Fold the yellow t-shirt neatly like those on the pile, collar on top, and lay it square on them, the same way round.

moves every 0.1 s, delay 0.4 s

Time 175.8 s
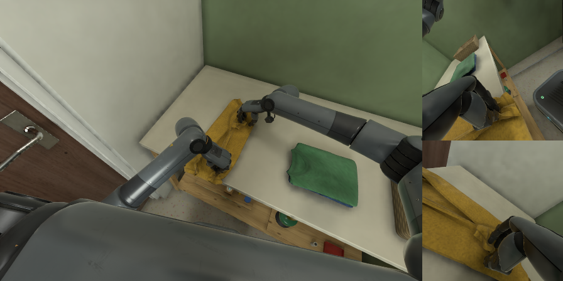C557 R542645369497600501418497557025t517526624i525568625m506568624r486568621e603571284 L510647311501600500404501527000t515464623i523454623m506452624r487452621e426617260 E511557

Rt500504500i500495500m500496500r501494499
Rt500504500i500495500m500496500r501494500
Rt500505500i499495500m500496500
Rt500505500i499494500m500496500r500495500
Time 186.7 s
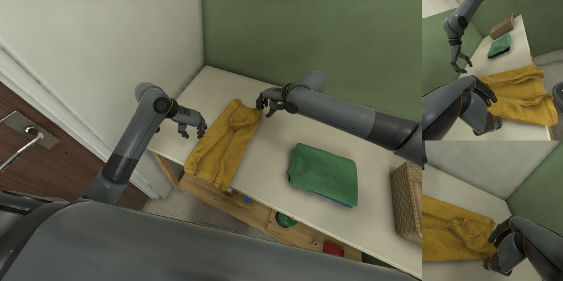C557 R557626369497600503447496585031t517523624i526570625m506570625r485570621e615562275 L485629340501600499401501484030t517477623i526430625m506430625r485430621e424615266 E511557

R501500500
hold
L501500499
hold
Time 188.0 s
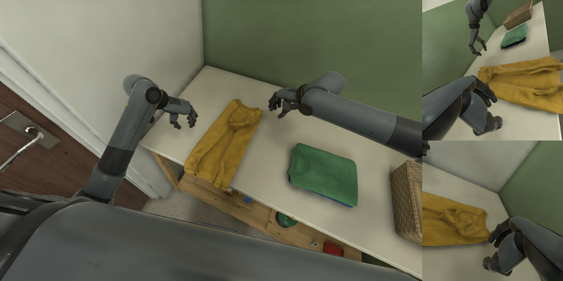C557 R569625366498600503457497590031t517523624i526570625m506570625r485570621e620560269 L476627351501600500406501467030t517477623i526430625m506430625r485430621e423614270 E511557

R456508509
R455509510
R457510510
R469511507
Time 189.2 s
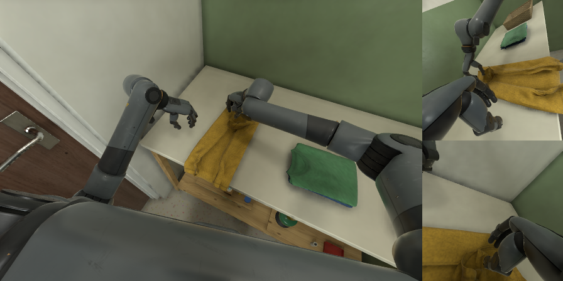C557 R525638376498600502457497590027t517525623i526569624m506569625r485569621e594575289 L476627351501600500406501467030t517477623i526430625m506430625r485430621e422614270 E511557

R500503500
hold
hold
hold
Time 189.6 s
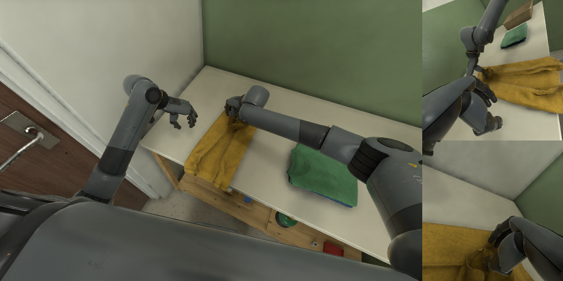C557 R525644376498600503457497590027t517525623i526569624m506569625r485569621e592579288 L476627351501600500406501467030t517477623i526430625m506430625r485430621e423614269 E511557

hold
Rt500504500i500496500m500495500r500496500
hold
Rm500495500r500496500
Rt500503500i500496500m500495500r500496500
Rt500503500i500496500m500495500r500496500
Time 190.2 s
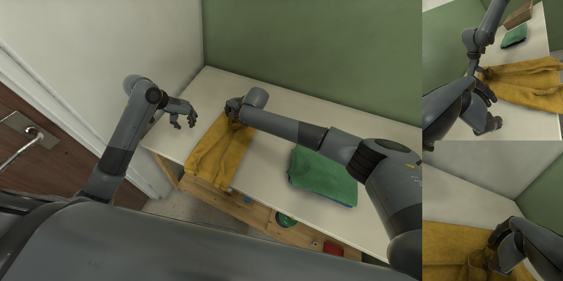C557 R525646376497600503457497590027t517525623i526569624m506569625r485569621e591579288 L476627351501600500406501467030t517477623i526430625m506430625r485430621e423614269 E511557

Rm500495500r500496500
Rt500503500i500496500m500495500r500496500
Rt500503500i500496500m500495500r500496500
Rt500503500i500496500m500495500r500496500
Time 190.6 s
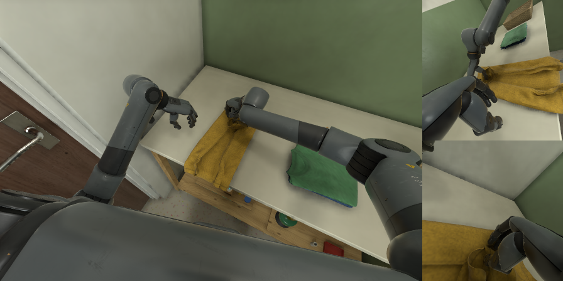C557 R525646376497600503457497590018t517529623i525565624m506563625r486565621e592579288 L476627351501600500406501467030t517477623i526430625m506430625r485430621e423614269 E511557

Rt500503500i500496500m500494500r500495500
Rt499503500i500496500m500494499r500495500
Rt499504500i500496500m500494499r500495500
Ri500495500m500495500r500495500
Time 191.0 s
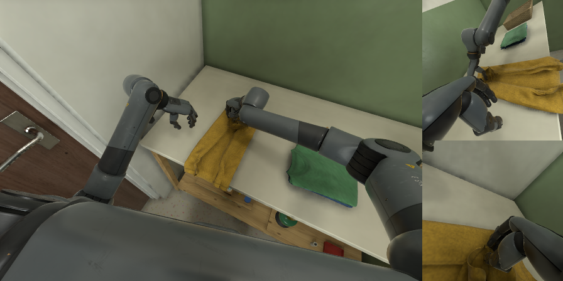C557 R525646376498600503457497590011t517532623i525560624m506558625r486561621e592579288 L476627351501600500406501467030t517477623i526430625m506430625r485430621e423614269 E511557

Rt500504500i500495500r500495500
Rt500505500i500495500r500495500
Rt500506500i500495499
Rt500507500
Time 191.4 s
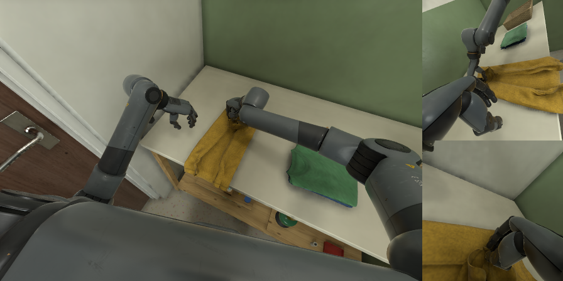C557 R525646376498600503457497590000t517536623i524555625m506550624r487554621e592579288 L476627351501600500406501467030t517477623i526430625m506430625r485430621e423614269 E511557

Rt501509497i500495498m500496498r500499500
Rt502521492i499488495m500493496
R500498500t504531486i499482492m500490494
R500491501t504533485i498481492m500489494e503492503
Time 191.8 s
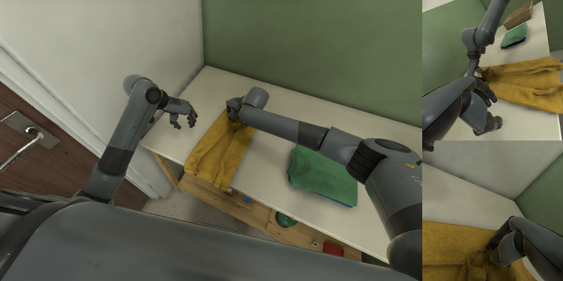C557 R525646376498600503457497590000t516536625i524551625m506550626r487549621e592579288 L476627351501600500406501467030t517477623i526430625m506430625r485430621e423614269 E511557

R501484503
R501481504 L500500500
R500483505500499500500t506525488
R499491509500497500500
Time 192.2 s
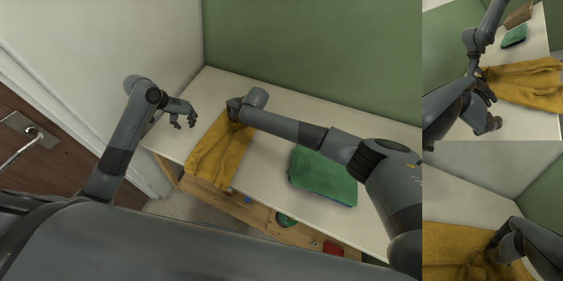C557 R525645376498600503457497590000t516538624i524550625m506550626r487548621e592579288 L476627351501600500406501467030t517477623i526430625m506430625r485430621e423614269 E511557

R497497513500494500500
R495500514500493500500t502497501i500504501m500503500r500504500
R495502514500493500500
R496506511500494500500
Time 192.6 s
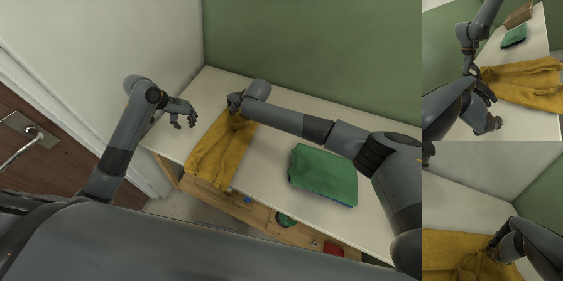C557 R525639378497600503457496590000t514544623i523547624m506548625r487548621e593575290 L476627351501600500406501467030t517477623i526430625m506430625r485430621e423614270 E511557

R496509508500495500500t503511496i499494497m500498498r500501500
R497511507500496500500t503517493i499490496m500495497
R498510506500496500500t503519492i499489495m500495497
R498506503t504521490i499487494m500494496
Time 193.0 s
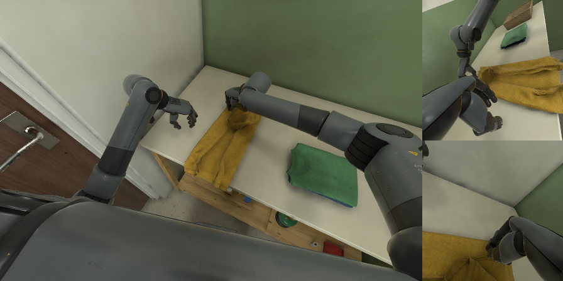C557 R524638384497600502448497585000t516542623i524551625m506550625r487550621e588572294 L476627351501600500406501467030t517477623i526430625m506430625r485430621e423614269 E511557

R499502501t504521491
Rt505522490i499487494
Rt505524488i499485493m500493496
Rt505521490i499486494
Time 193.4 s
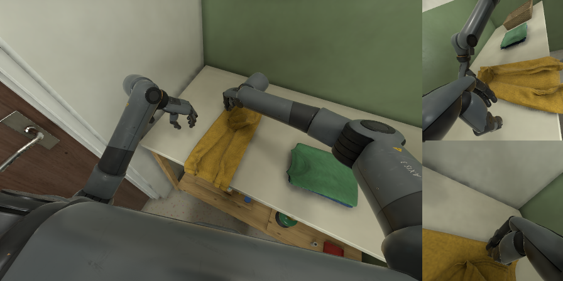C557 R522642387497600502442497581000t515544622i524550625m506550624r487552621e582573296 L476627351501600500406501467030t517477623i526430625m506430625r485430621e423614269 E511557

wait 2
Rt505520491i499487494m500493497
Rt505519491
Rm500494497
Rt504517493i499488495
Rt504518492
hold
Rt504515493i499490495m500495497
hold
Rt504516493i499489495
Rt505522489i499485493m500493496
Rt505524489m500492496
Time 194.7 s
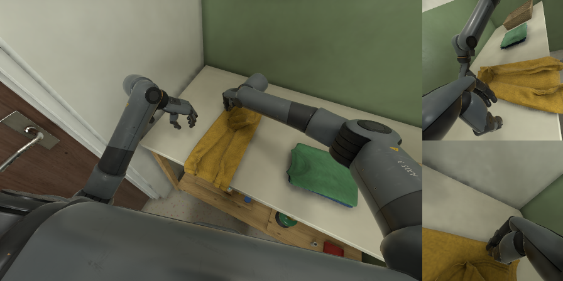C557 R522643387497600502442497581000t515545622i524550625m506551625r487552621e581573296 L476627351501600500406501467030t517477623i526430625m506430625r485430621e423614269 E511557

R502495495500503500500t505519491i499488494m500495497r500502500
R505487487500509500500t503502498i500502499m500506499r499508501
R507482480500513500500t502483502i501516501m500515501r498519501
R507480477500514500500t501477502i502520501m500519501r499516500
R507485475500514500500t501477503m500515501r499510499
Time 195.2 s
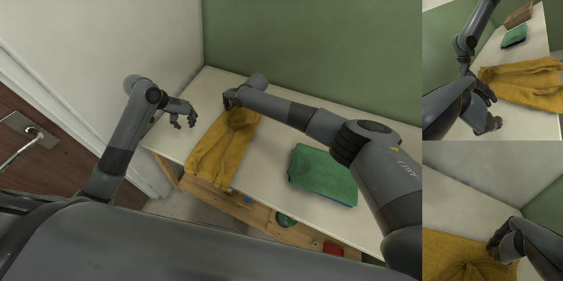C557 R522643387497600502442497581000t515546622i524550624m506551624r487552621e581573296 L476627351501600500406501467030t517477623i526430625m506430625r485430621e423614269 E511557

R508494472500514500500t500485501i501510500m500510500r499507499
R509501469500514500500t500493500
R509503468499515500500e517508483
R507506475499511500500
